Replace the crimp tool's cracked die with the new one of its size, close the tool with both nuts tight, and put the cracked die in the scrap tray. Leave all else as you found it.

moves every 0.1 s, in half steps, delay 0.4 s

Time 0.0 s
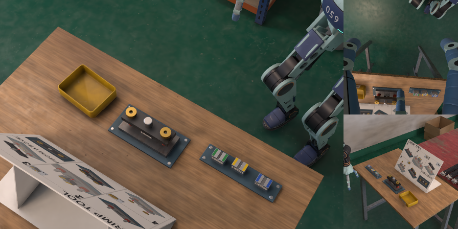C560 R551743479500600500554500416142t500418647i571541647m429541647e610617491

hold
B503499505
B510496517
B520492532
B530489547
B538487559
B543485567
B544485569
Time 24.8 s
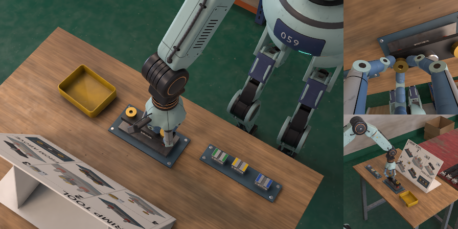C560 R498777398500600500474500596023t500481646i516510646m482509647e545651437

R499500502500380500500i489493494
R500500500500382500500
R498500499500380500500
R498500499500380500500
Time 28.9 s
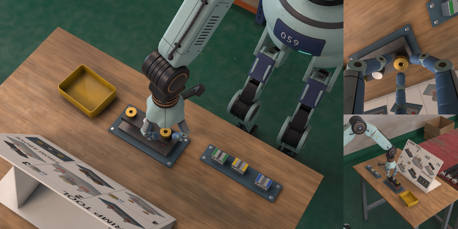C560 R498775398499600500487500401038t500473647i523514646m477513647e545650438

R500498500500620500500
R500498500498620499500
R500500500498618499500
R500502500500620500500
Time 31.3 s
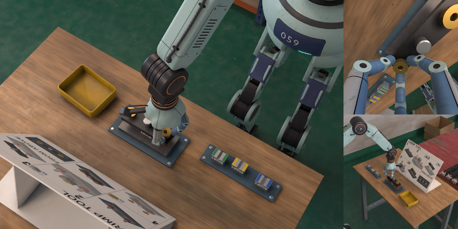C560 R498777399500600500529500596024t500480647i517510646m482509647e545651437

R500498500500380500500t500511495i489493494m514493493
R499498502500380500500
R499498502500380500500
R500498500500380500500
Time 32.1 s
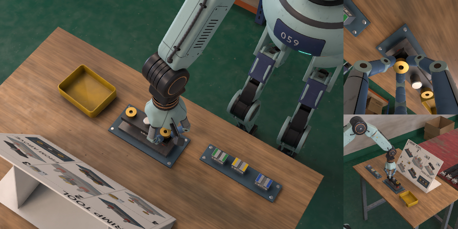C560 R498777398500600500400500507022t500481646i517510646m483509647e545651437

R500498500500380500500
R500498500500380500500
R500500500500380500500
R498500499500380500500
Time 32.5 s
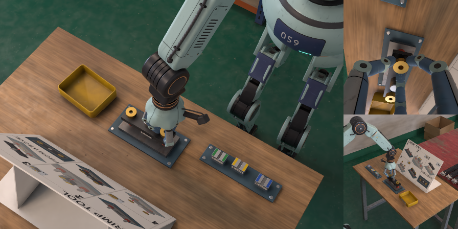C560 R498777398500600500431500427022t500481646i517510646m483509647e545651437

R498498499500382500500
R500498500500382500500
R500498500499380502500
R500500500499380502500
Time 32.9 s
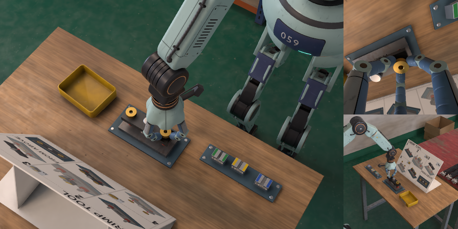C560 R498777398500600500514500401022t500481646i517510646m483509647e545651437

R500500500502380501500
R500498500502382501500
R500498500500390500500t500508497i491494496m510495496
R500498500500428500500t500503499i497498499m504498499
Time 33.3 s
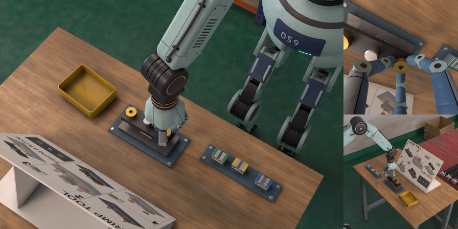C560 R498777398500600499586500449022t500482646i517510646m483509647e545651437

Rt500499500i501501500m499501500
Rt500497500i503501500m498502500
R500500500t500495500i504502500m496502500
R500500500500500500500t500493500i506503500m494504499
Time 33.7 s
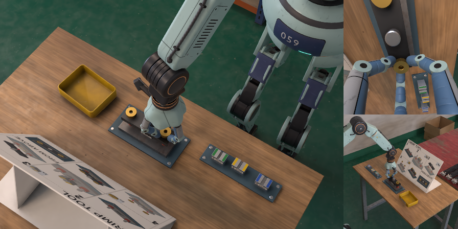C560 R498777398500600500595500532022t500482646i517510646m483510647e545651437

Ri504502500m496503499
hold
Rm499500500
hold
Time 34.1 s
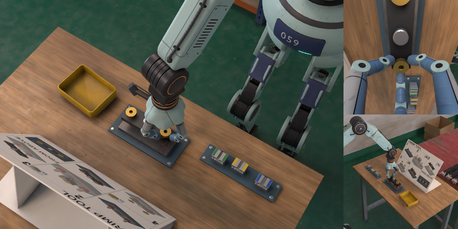C560 R498777398500600500590500543028t500478647i520512646m480511647e545651437

hold
R500492500500548500500
R500484500500596500500
R500488500500614500500
R500496500500614500500
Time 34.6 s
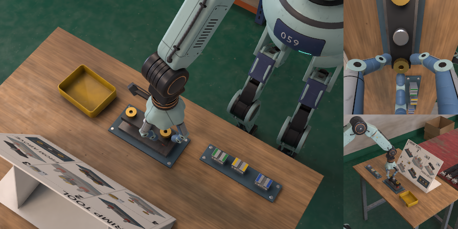C560 R498777398500600500590500543038t500473647i523514646m476513646e545651437

R500500500500616500500
R500500500500614500500
R500500500498614499500
R500500500498614499500
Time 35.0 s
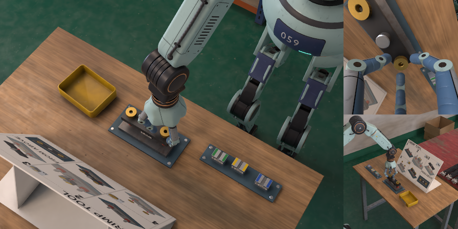C560 R498775398500600500597500477038t500473647i523514646m476513646e545650438

R500500500500614500500
R500500500500614500500
R500500500500614500500
R500498500500616500500
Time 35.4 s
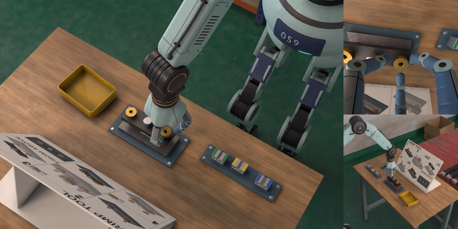C560 R498775398500600500547500411038t500473647i523514646m476513646e545650438

R500498500500614500500
R500500500498614499500
R500500500498616499500
R500500500500616500500
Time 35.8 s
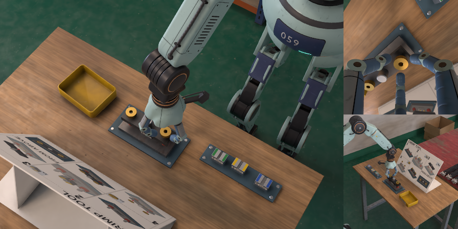C560 R498775398499600500463500407038t500473647i523514646m476513647e545650438

R500500500500616500500
R500500500500614500500
R500500500500616500500
R500500500500614500500
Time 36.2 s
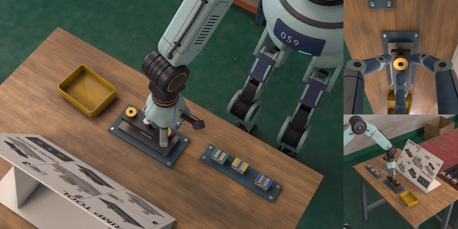C560 R498774398500600500405500467038t500473647i523514646m476513646e545650438

R500500500498616499500
R500500500498616499500
R500500500500614500500
R500500500500614500500
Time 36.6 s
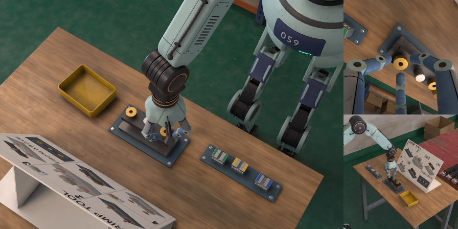C560 R498774398500600500414500551038t500473647i523514646m476513646e546650438

R500500500500614500500
R500500500500608500500
R500508500500566500500
R500516500t500505500i496498500m504498500
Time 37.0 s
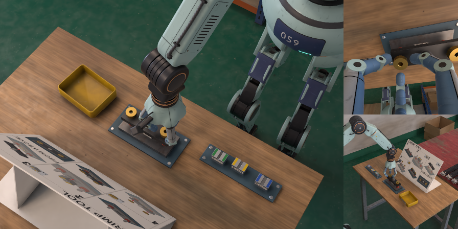C560 R498774399500600500482500598038t500473647i523514646m476513646e545650438

hold
R500504500500500500500t500505500m504498500
Rt500505500i496498500m504498500
Rt500505500i496498500m504498500
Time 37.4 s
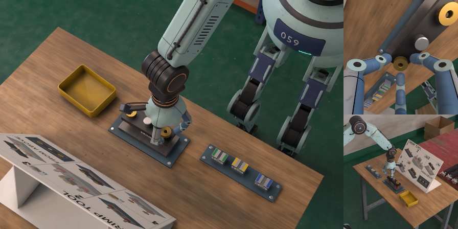C560 R498776399500600499543501590038t500473647i523514646m476513647e545650438

Rt500505500i496498500m504498500
R500500500t500500499i496497500m501500500
Rt500503498i497498498m504498498
Rt500507497i493495496m508495496
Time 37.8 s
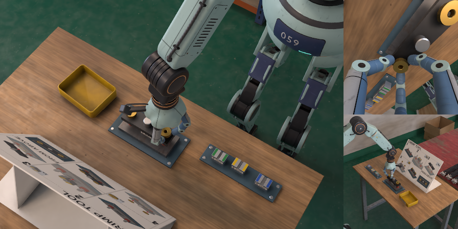C560 R498777399500600499543501590027t500479647i519511646m481511647e545651437

Rt500511496i490494494m511493494
R500500500500492500500t500508497i492495496m509495496
R500500500500454500500
R500500500500412500500
R500500500502392501500t500508497i492494496m510495496
R500500500502388501500t500509496i491493495m511494495
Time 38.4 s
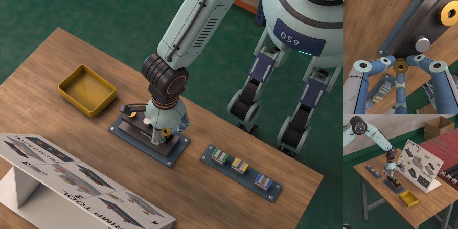C560 R498777398500600499542501591023t500481647i517510646m483510646e545651437

R500500500500388500500t500510496m512494495
R500500500500390500500i490492495m513494494
R500500500500386500500
R500500500500386500500
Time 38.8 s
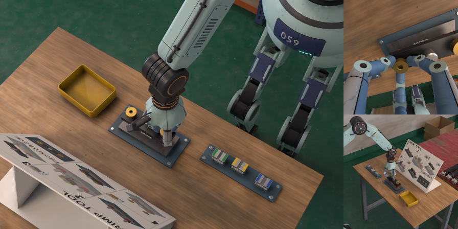C560 R498777398500600500479500598023t500481647i516511646m482510646e545651437

R499500502500388500500
R498500499500388500500
R498500499500388500500
R498500499500388500500
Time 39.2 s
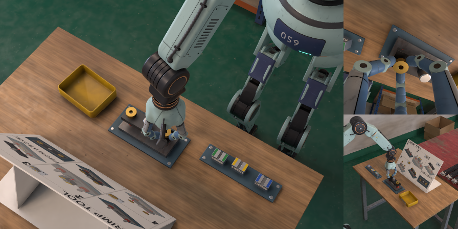C560 R498777398500600500413500550023t500481646i516510646m483510646e545651437

R498500499500388500500
R500500500500388500500
R500500500500388500500
R498500499500388500500
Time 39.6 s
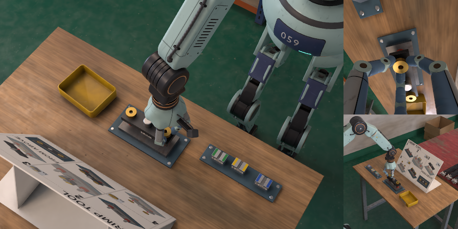C560 R498777398500600500405500469022t500481647i517510646m483509646e545651437

R498500499500388500500
R500500500499388502500
R500500500499388502500
R500500500500388500500i489493494m510493494
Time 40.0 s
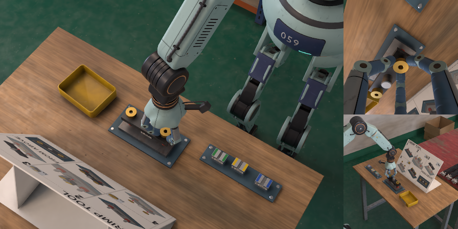C560 R498776398500600500460500408022t500481647i517510646m483510646e545651437

R500500500502388501500
R500500500502388501500
R500500500500388500500
R500500500500396500500
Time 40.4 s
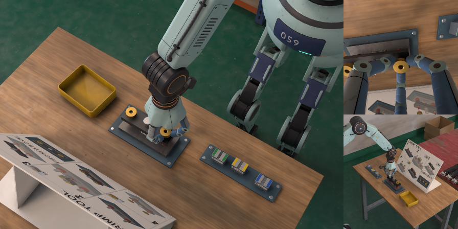C560 R498776398500600499541500409022t500481647i517510646m484510646e545651437

R500498500500434500500
R500498500500476500500
R498494499
R500488500
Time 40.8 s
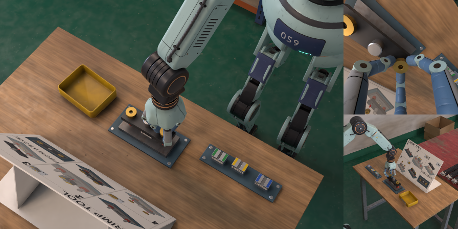C560 R498776398500600500595500470022t500481647i517510646m483510646e545651437

R500478500
R501472498
R501478498
hold
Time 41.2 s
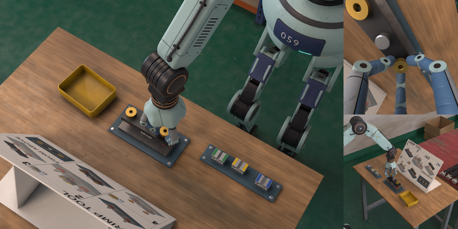C560 R498775398500600500599500489022t500481647i517510646m483510646e545651437

hold
hold
R504500486500524500500
R509502470500552500500
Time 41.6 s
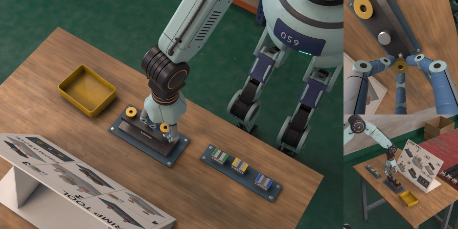C560 R498771398500600500599500489022t500481647i517510646m483510646e546648438

R514504455500576500500t500511495m510493495
R516504447500592500500
R516506447500600500500
R517508449498604499500
R516516456498604499500
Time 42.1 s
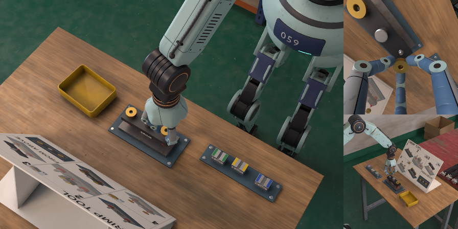C560 R499771395500600500596500471022t500481647i517510646m483510646e547649437

R511522462500604500500
R509532470500604500500
R507536476500604500500
R504544486498604499500
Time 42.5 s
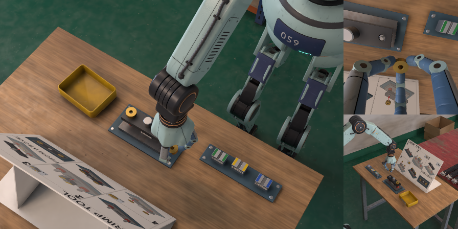C560 R503773384500600500552500415022t500481647i517510646m483509646e549653431

R502548492497598501500
R499544497499584502500
R498538499500564500500
R500532500500536500500
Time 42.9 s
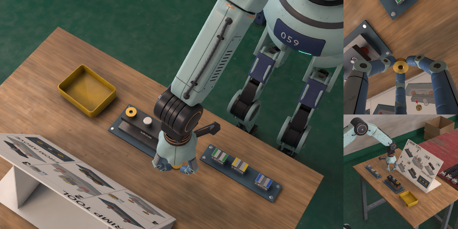C560 R505779377500600501477501403022t500481647i517510646m483509646e548660427

R500528500t500508497i492494496m507495497
R500518500t500503499i497498499m503498499
Rt500499500i501501500m499500500
Rt500497500i503502500m497502500
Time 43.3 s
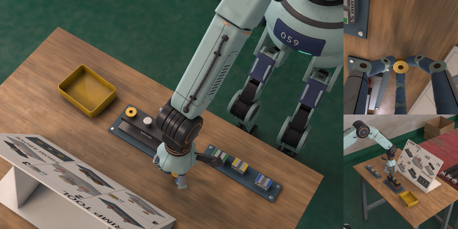C560 R505788376500600500424500435022t500481647i517510646m483509646e547666424

Rt500495500i504502500m496502500
Rt500491500i508504500m492505500
Ri506503500m495503500
Rt500496500
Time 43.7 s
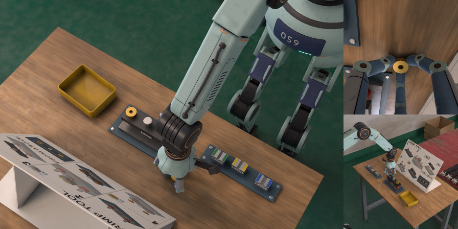C560 R505792376500600500421500439024t500480647i517511646m482510646e546669423

Rm499501500
hold
hold
hold
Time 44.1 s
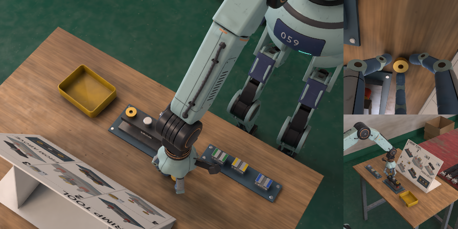C560 R505792376500600500421500439039t500472647i524514646m476514646e546669423

R500474500500510500500
R499448502500526500500
R497428505500560500500
R492424509500594500500
R484432518501610498500
R477448530501614498500
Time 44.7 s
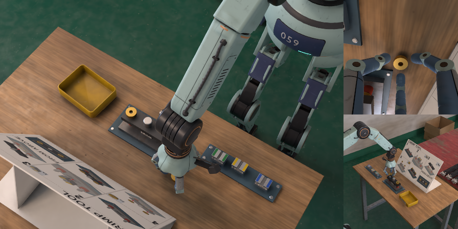C560 R505789376500600500418500443042t500471647i525515646m475514646e546667423

R467464543500614500500
R458478557500618500500
R450492566500616500500
R445500570500614500500t500502499
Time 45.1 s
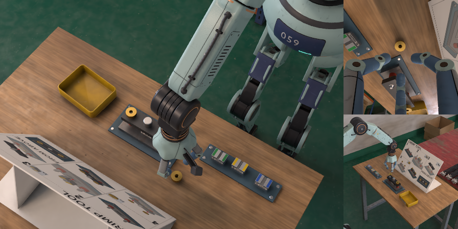C560 R502774379500600500400500509042t500471647i525515646m475514646e548657428

R443502573500614500500t500501499i499499500m501500500
R442502575500616500500t500501500
R446504573501616498500
R451508564503610499500
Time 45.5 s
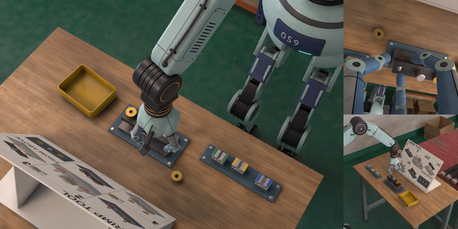C560 R493770392500600500442500582042t500471647i525515646m475514646e545653435

R463516548502594501500
R477522530502572501500
R491528515500540500500
R497528505
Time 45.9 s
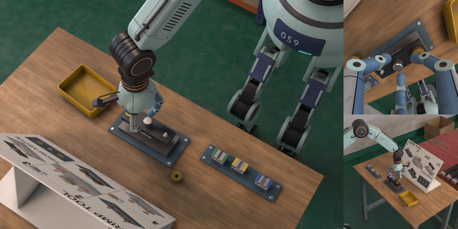C560 R481770407501600499525501597040t500472647i524514646m476515646e539653443

R500520500
hold
hold
hold
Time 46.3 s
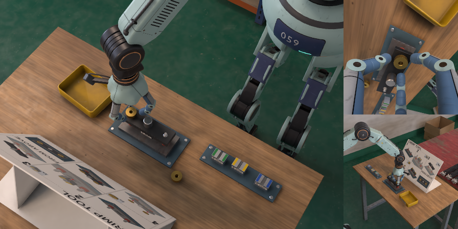C560 R477776413501600499564500577040t500472647i524514646m476514646e534656445

R501500498502500501500
Rt500505500i496498500m504497500
hold
Rt500505500
Rt500505500i496498500m504498500
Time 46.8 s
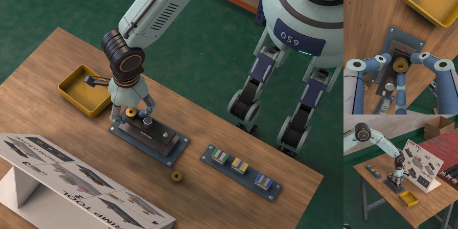C560 R477777413500600499564500577040t500472647i524514646m476514646e534657445

Rt500505500i496498500m504498500
Rt500505500m504498500
Rt500501499i496498500m504498500
Rt500505498i496497498m504497498
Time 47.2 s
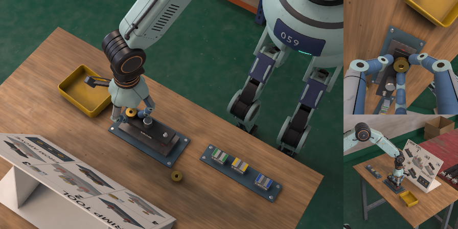C560 R477777413500600500564500577031t500477647i521512646m479512646e534657445

R502502501t500512494i486492493m514492493
Rt500520490i478487486m522487486
Rt500521489i476486485m524486485
R500500500500494500500
R499502502500488500500m523487485
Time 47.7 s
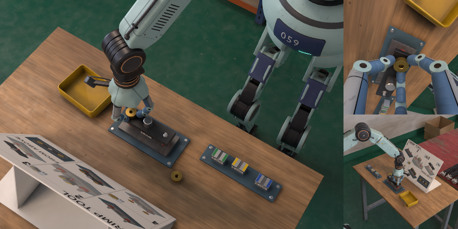C560 R477777413500600500564500577025t500480647i518510647m482510647e534657445

R499502502500486500500
R499502502500486500500i478486486
R500502500500486500500
R500502500500486500500
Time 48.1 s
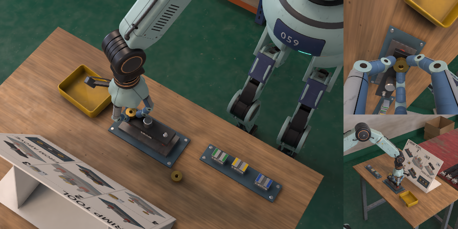C560 R477777413500600500562500578021t500482646i517510646m483509646e534657445

R499502502500486500500
R499502502500486500500i480484486m525489485
R499502502500486500500
R499502502500486500500i481482486m526491485
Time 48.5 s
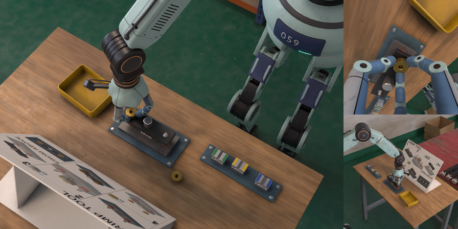C560 R477778413500600500554500584021t500482646i515511645m483508646e534657445

R499502502500486500500
R500502500500486500500i483481487m527492485
R500502500500484500500
R500502500500484500500
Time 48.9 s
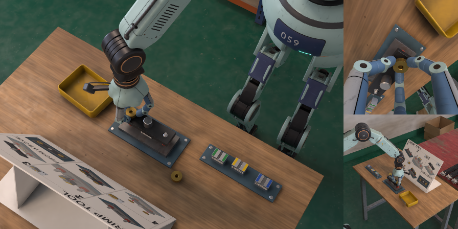C560 R476778413500600500545500589021t500482646i514512645m482507646e534657445

R500502500500484500500i484479487m528494485
R500502500500486500500
R500502500500486500500i485477487m529496485
R500502500500484500500
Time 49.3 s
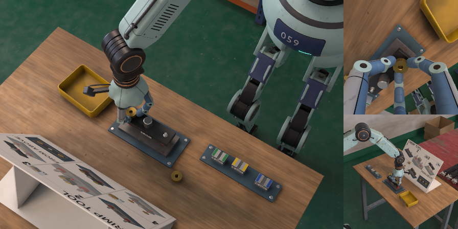C560 R476778413500600500536500593021t500482646i513512645m481506646e534657445

R500502500500484500500t499520490i486476486m529497485
R500502500502484501500
R500502500502484501500t499520490i486475486m529498485
R497504501500484500500
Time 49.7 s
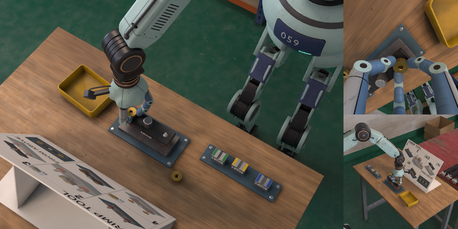C560 R476778413500600499526501596021t500482646i513513645m481505646e534657445

R497502501500484500500
R494502501500486500500t499520489i479482485m523491486
R493502500500486500500t499520490i476488486m518486488
R493502500500484500500t499519490i474491486m516483488
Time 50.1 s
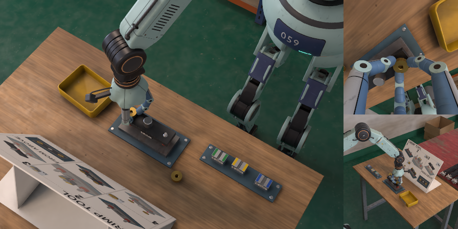C560 R477778413500600500516500599021t500482646i515511645m483507645e534657445

R493502500500480500500i474491486m515482488
R493502500500474500500
R494502501502466501500i475491486m517482487
R496502500502460501500
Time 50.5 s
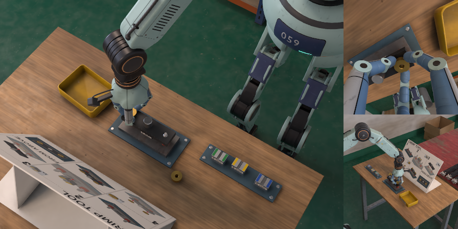C560 R477778413500600500505500600022t500482646i521502645m490515644e534657445

R497502501500452500500
R497502501500450500500
R497502501500468500500t500520490i477489486m521483486
hold
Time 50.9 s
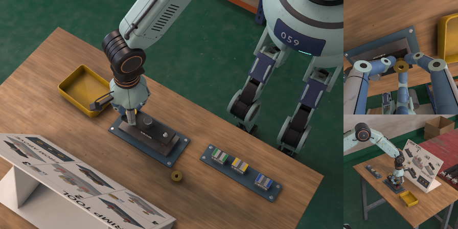C560 R477778413500600500486500599021t500482646i518505645m486512645e534658445

hold
R497500501500452500500t500519491i478491488m519484487
R499496502500404500500t500516492i481493490m516485489
R499496502500386500500t500515493i484494492m514487491
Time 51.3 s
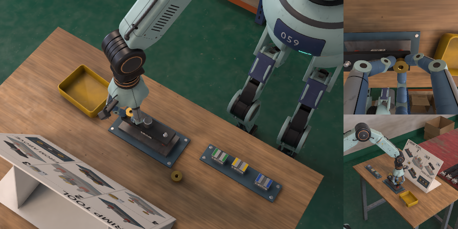C560 R477778413500600500456500590021t500482646i517507645m485511645e534658445

R500498500500384500500t500514493i485495493m513488492
R500498500500382500500t500513494i487496494m512489493
R499498502500382500500i488495494m512490493
R499498502500386500500t500512495i489495495m512490494
